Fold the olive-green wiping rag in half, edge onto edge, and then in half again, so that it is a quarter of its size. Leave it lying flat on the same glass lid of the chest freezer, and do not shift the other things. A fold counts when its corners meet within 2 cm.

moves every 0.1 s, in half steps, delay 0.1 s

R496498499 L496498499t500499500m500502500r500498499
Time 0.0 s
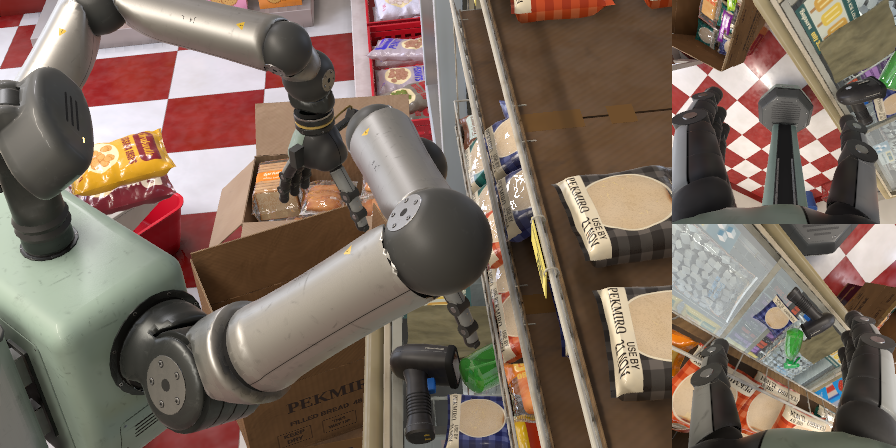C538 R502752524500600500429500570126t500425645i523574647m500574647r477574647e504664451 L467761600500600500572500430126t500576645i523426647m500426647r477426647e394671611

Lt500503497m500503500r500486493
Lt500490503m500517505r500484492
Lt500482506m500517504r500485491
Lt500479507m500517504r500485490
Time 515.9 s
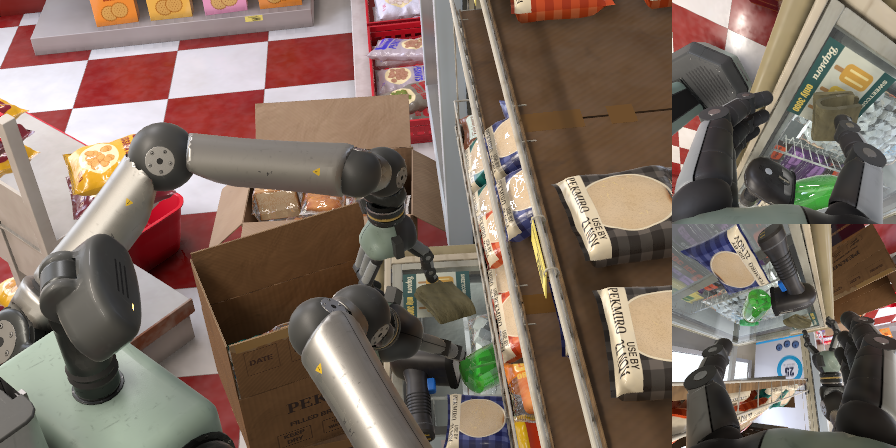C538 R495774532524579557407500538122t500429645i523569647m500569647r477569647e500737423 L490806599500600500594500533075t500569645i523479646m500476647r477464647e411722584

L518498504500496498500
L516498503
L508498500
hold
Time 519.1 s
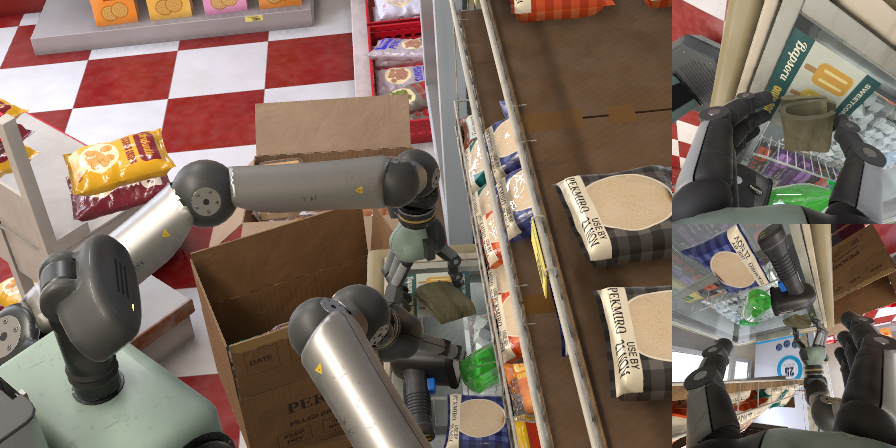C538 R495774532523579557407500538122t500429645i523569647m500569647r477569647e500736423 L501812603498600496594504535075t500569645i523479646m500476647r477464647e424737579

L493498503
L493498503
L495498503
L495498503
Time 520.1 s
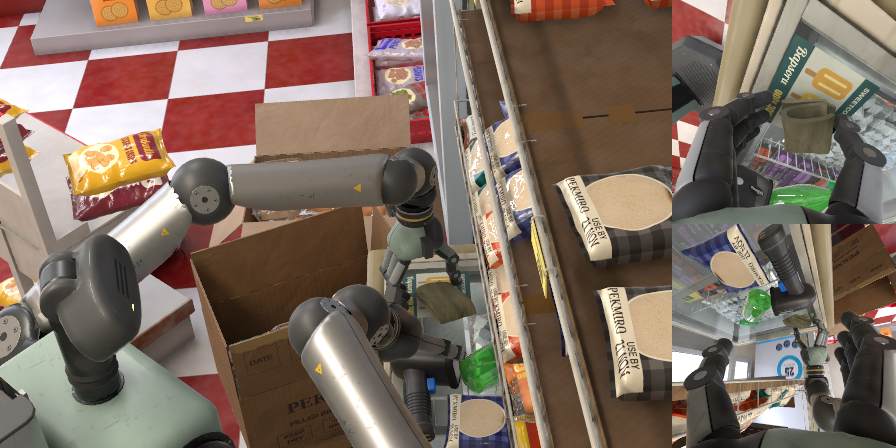C538 R495774532524579557407500538122t500429645i523569647m500569647r477569647e500736423 L500812604498600495594504535075t500569645i523479646m500476647r477464647e424736580

hold
hold
L498498500
L500498500
hold
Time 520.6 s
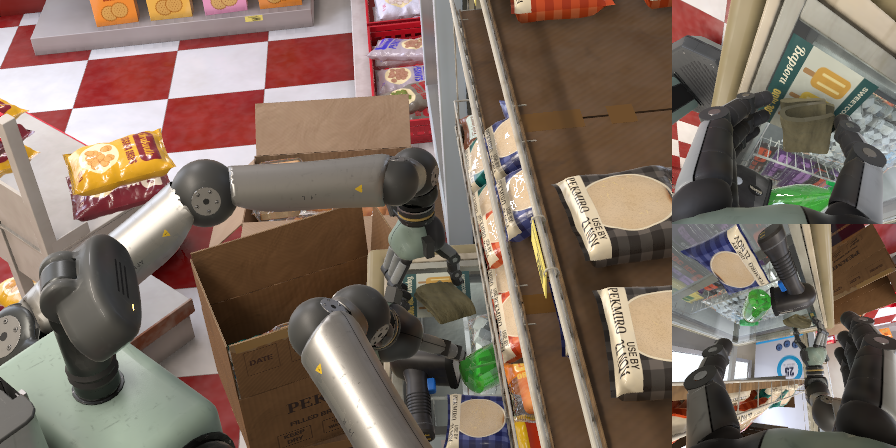C538 R495774532524579557407500538122t500429645i523569647m500569647r477569647e500736423 L500812604498600496594504535075t500569645i523479646m500476647r477464647e424737579

hold
L498500502
L500500502
L500498500
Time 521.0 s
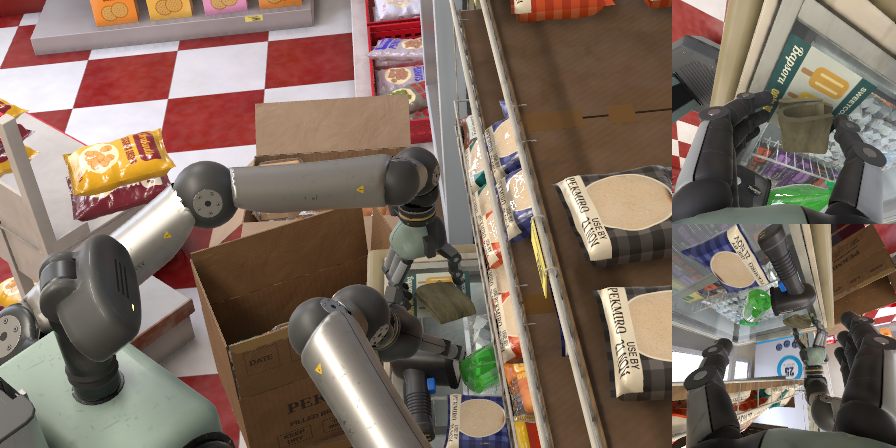C538 R495774532524579557407500538122t500429645i523569647m500569647r477569647e500736423 L501812604498600495594504535075t500569645i523479646m500476647r477464647e424737579

hold
L498498500
hold
L498500500
hold
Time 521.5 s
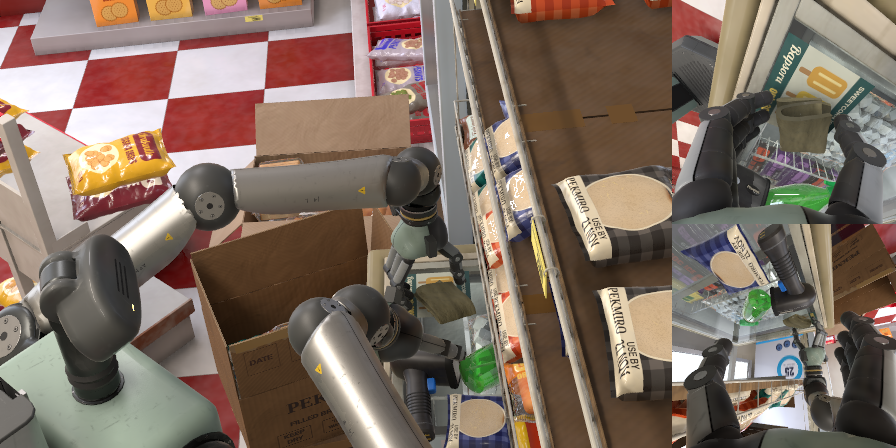C538 R495774532524579557407500538122t500429645i523569647m500569647r477569647e500736423 L501812604498600496594504535075t500569645i523479646m500476647r477464647e425738578

L498498500
hold
hold
L499498494500498498500
L503498486501494496500
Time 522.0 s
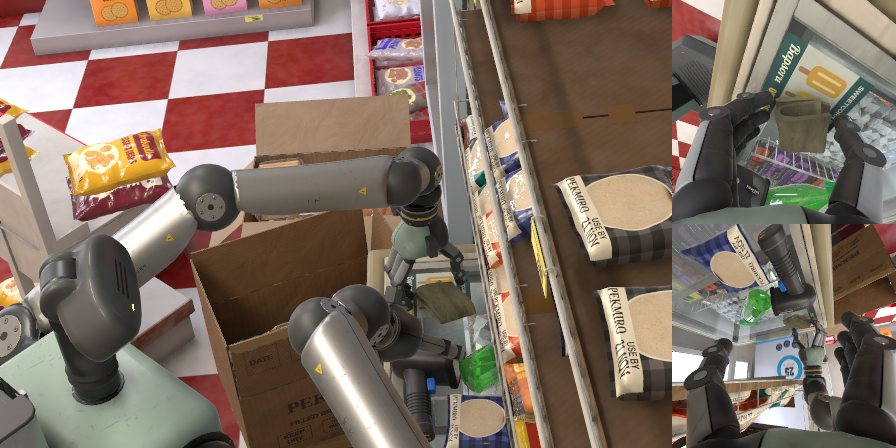C538 R495774532524579557407500538122t500429645i523569647m500569647r477569647e500736423 L502812604498600496594504535075t500569645i523479646m500476647r477464647e425738578

L504498482501492496500
L504500480501494494500
L504504482502494492500
L504504482502494492500
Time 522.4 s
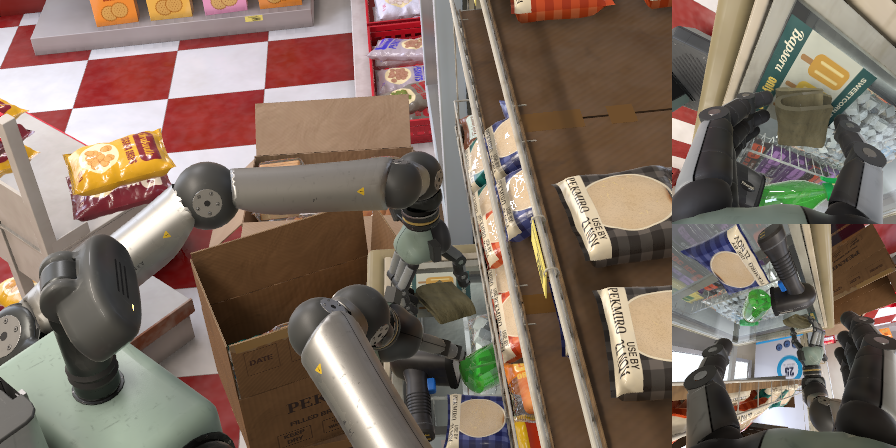C538 R495774532524579557407500538122t500429645i523569647m500569647r477569647e500736423 L503812601500600496592501539075t500569645i523479646m500476647r477464647e424737579

L504504482502494492500
L504504482502494490500
L503504484502494490500
L503504484502494490500
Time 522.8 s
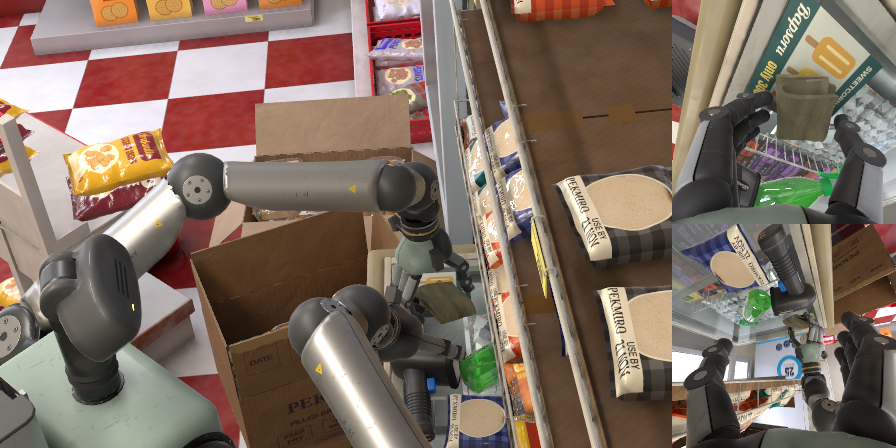C538 R495774532523579557407500538122t500429645i523569647m500569647r477569647e500736423 L505814597507600498590495543075t500569645i523479646m500476647r477464647e422735583

hold
hold
L496498499
hold
Lt500495500i500503500m500504500
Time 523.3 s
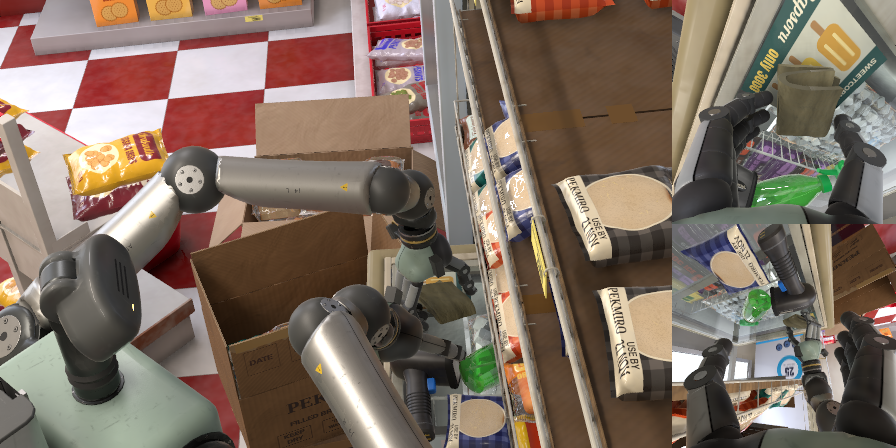C538 R495774532523579557407500538122t500429645i523569647m500569647r477569647e500736423 L506814595512599499588490546075t500569645i523479646m500476647r477464647e420734585

hold
Lt500495500m500504500
Lt500496500m500505500
Lm500505500
hold
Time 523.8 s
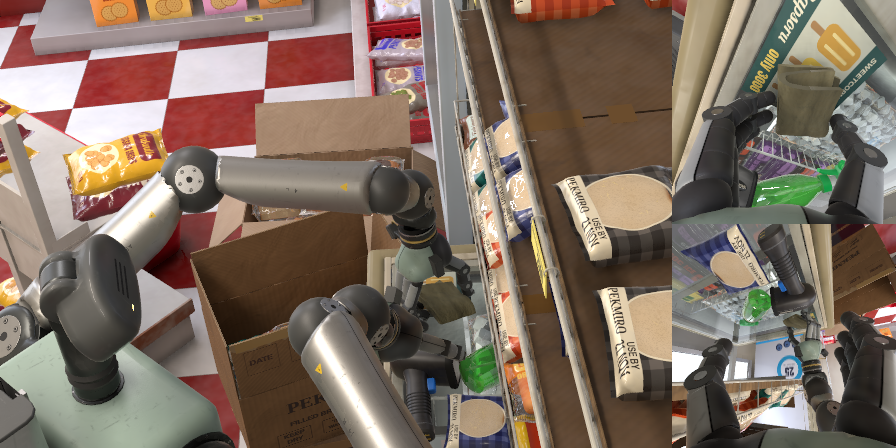C538 R495774532523579557407500538122t500429645i523569647m500569647r477569647e500736423 L506814595512599499588490546066t500564645i523482646m500480647r477464647e420734585

Lm500502500
hold
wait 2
L498498500500498500500
L498498500500496500500
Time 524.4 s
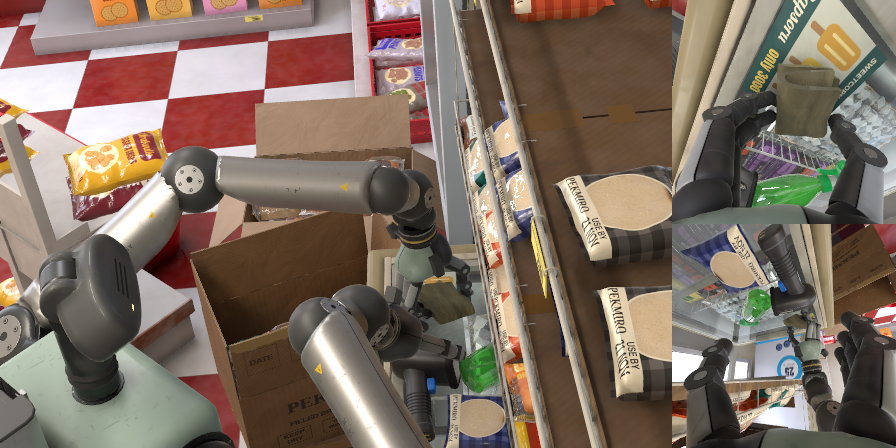C538 R495774532524579557407500538122t500429645i523569647m500569647r477569647e500736423 L506814595512599499588490546061t500562645i523482646m500484647r477464647e420734585

L496498501500494500500
hold
L496498501500496500500
L496500499500496500500
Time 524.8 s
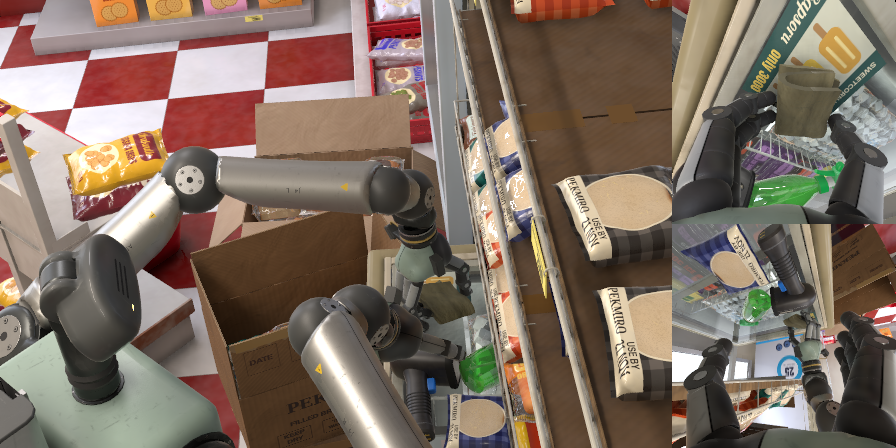C538 R495774532524579557407500538122t500429645i523569647m500569647r477569647e500736423 L506814595512599500587490549061t500562645i523482646m500484647r477464647e420734585

hold
hold
hold
L496498501500496498500
hold
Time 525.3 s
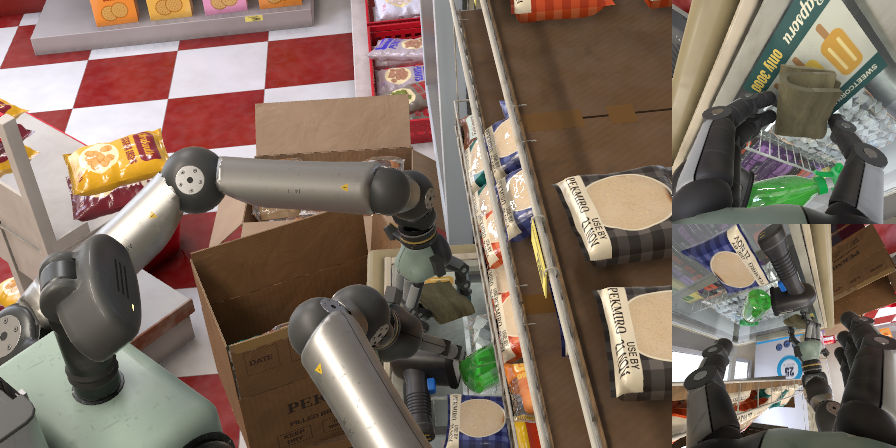C538 R495774532523579557407500538122t500429645i523569647m500569647r477569647e500736423 L506815595512599500586490551061t500562645i523482646m500484647r477464647e420735585

L496498499500496500500
L496498499500494500500
L498498500500494500500
L498498502500496500500
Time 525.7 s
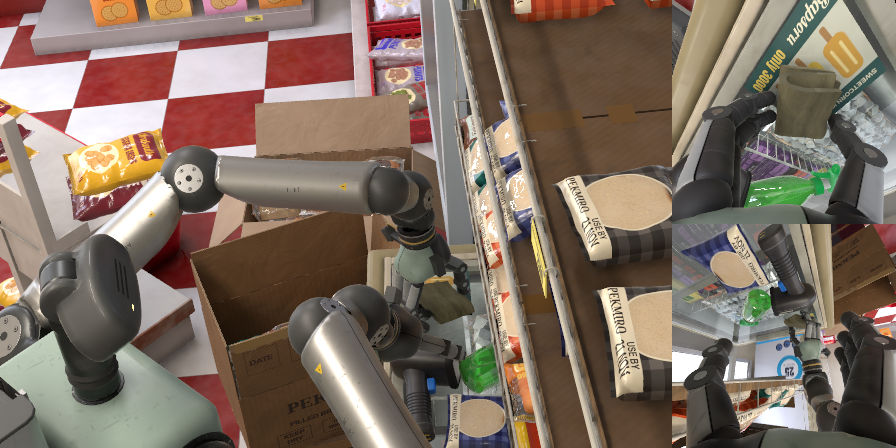C538 R495774532523579557407500538122t500429645i523569647m500569647r477569647e500736423 L506814595512599501584490554061t500562645i523482646m500484647r477464647e420735586

hold
hold
L496498499
hold
Lt500502500
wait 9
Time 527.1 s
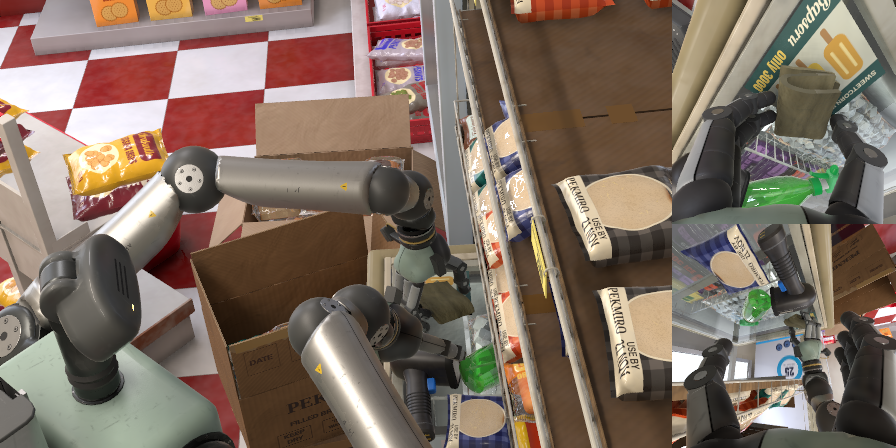C538 R495774532524579557407500538122t500429645i523569647m500569647r477569647e500736423 L506814595512599501583490555064t500565645i523482646m500484647r477464647e420735586

Lt500503500
hold
Lt500503500
Lt500503500
Lt500503500
Lt500503500
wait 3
Li500495501m500496500
Li500495501
Li500495500
Li500496500m500496500
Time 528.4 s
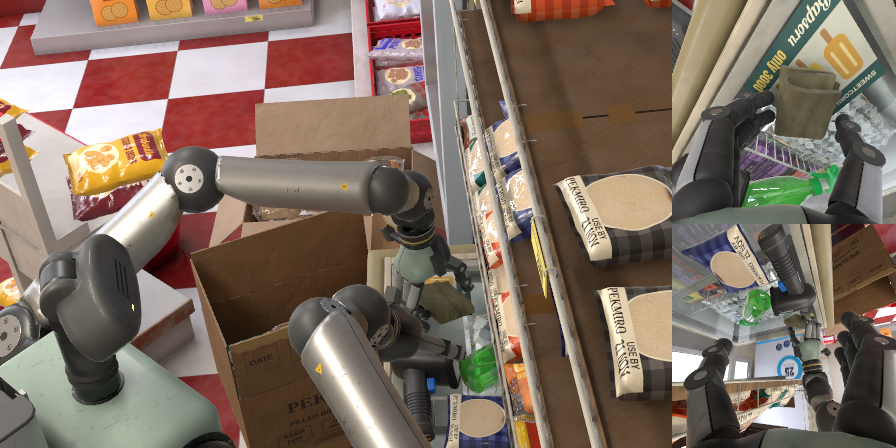C538 R495774532524579557407500538122t500429645i523569647m500569647r477569647e500736423 L506814595512599501583490555071t500570645i523479647m500482647r477464647e420735586

Lm500495500
hold
hold
hold
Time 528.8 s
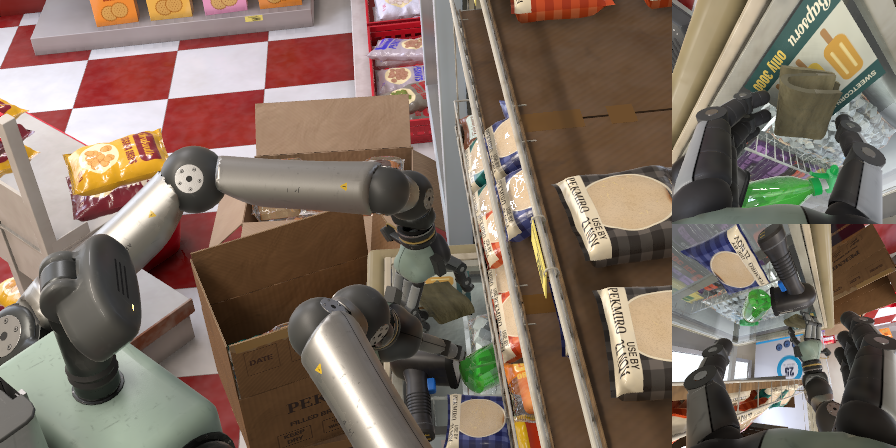C538 R495774532524579557407500538122t500429645i523569647m500569647r477569647e500736423 L506814595512599501583490555075t500570645i523476647m500477647r477464647e420735586

hold
L496484501499500504500
L496468501499502506500
L496462499499502506500
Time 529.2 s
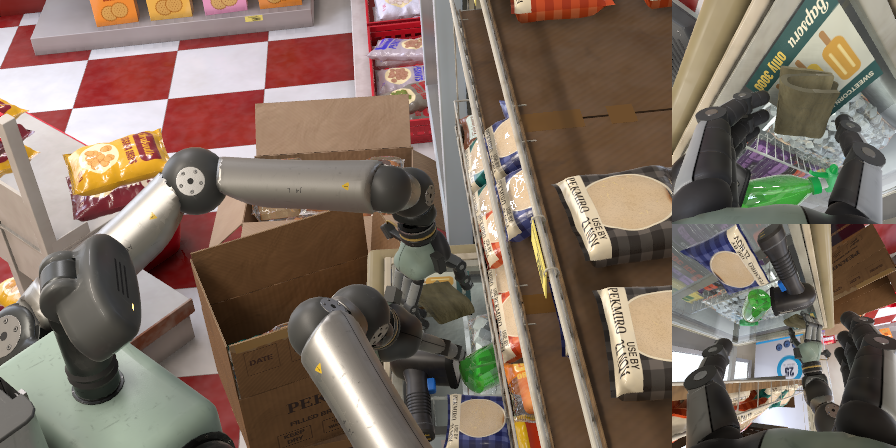C538 R495774532524579557407500538122t500429645i523569647m500569647r477569647e500736423 L505812595510600500583492555077t500570645i523475647m500476647r477464647e420735584

L494462501499504504500
L489464504499506504500
L484468507502508502500
L478472507502512502500
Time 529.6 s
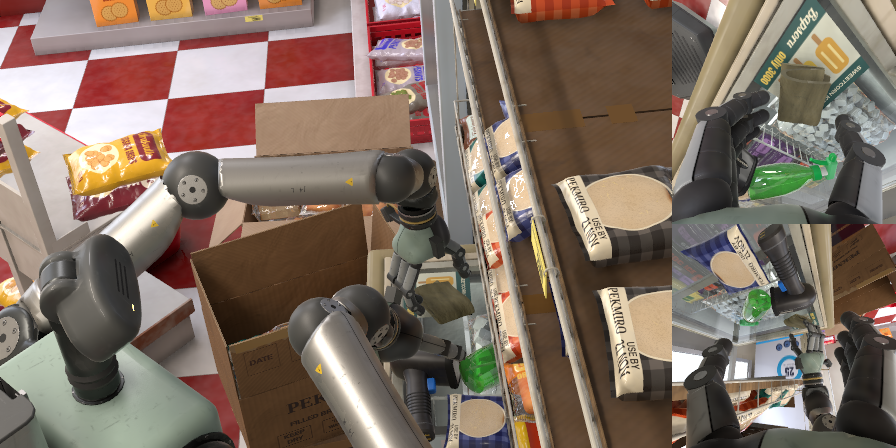C538 R495774532524579557407500538122t500429645i523569647m500569647r477569647e500736423 L504805596506600499585495552077t500570645i523475647m500476647r477464647e422732579

L471476510503516503500
L469478510504518501500
L472482508504516501500
L480488506502510500500
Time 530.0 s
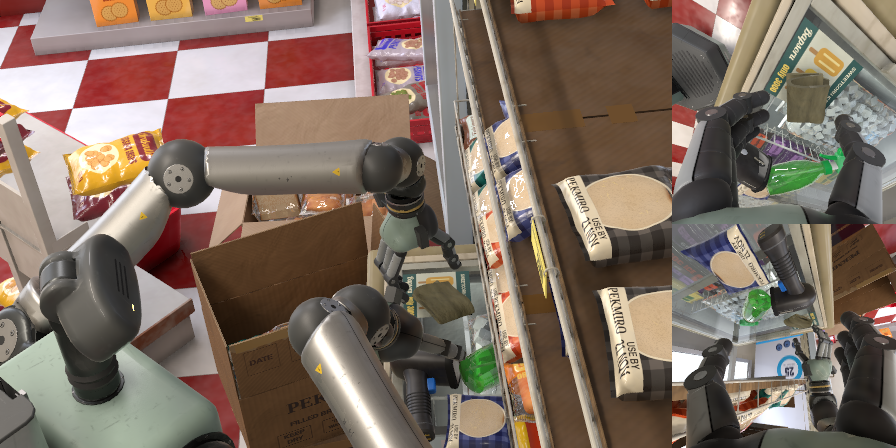C538 R495774532523579557407500538122t500429645i523569647m500569647r477569647e500736423 L499800597506600501591494541077t500570645i523475647m500476647r477464647e417727579

hold
hold
hold
L474482505500504500500t500487501i500480500m500480500r500491500
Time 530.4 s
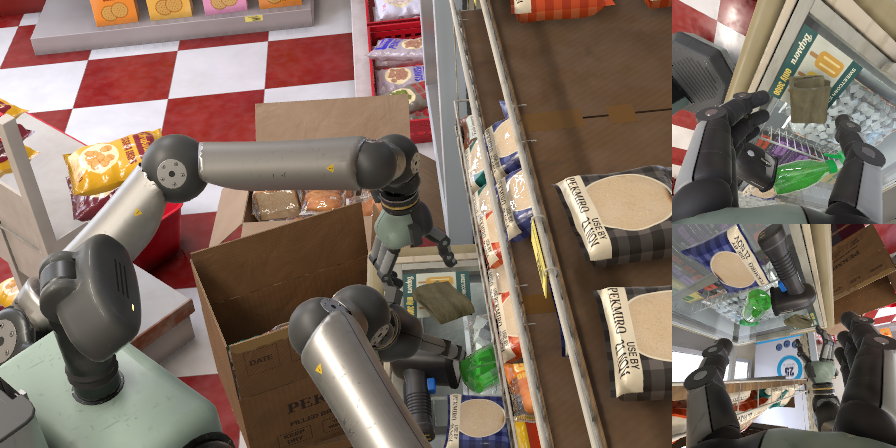C538 R495774532523579557407500538122t500429645i523569647m500569647r477569647e500737423 L498799598505600502592495538077t500570645i523475647m500476647r477464647e416725580

L451466508500508500500t500480500i500476500m500476500r500488500
L441458508500508500500t500485500i500475500m500475500r500485500
L443462508500508500500t500495499i500482499m500482499r500487499
L445462508500510500500t500505499i500486499m500486499r500487499
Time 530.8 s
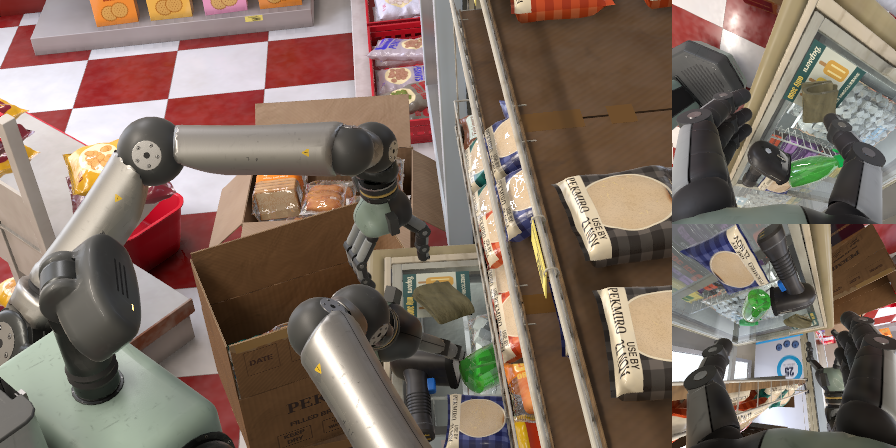C538 R495774532524579557407500538122t500429645i523569647m500569647r477569647e500736423 L488793599505600502594494534085t500555646i523453647m500453647r477452647e408719583

L445460506500510500500t500509499i500487499m500487499r500488499
L446456504500508502500t500511500i500488500m500487500r500488500
L448454503t500511500i500489500m500488500r500489500
L452452502500504500500t500511501i500489500m500489500r500488500
